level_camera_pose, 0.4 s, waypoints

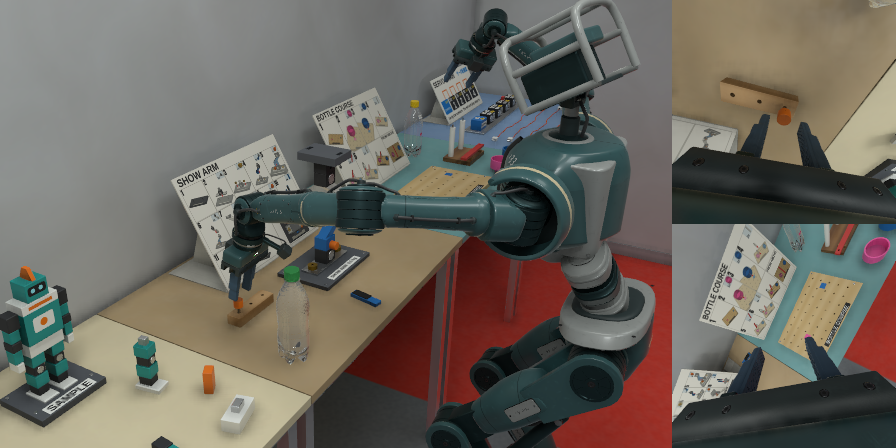R 347 456 1968, -32 82 47, 95 29 15, 58. L -210 775 1338, -19 98 10, -47 0 -88, 40. Base. Camera 861, 0 42 91, 100 0 0
R587614742468582547595529515058 L447694585481598510453500412040 B500500500

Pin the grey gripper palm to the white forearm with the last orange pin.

L446701585481598510453499412040
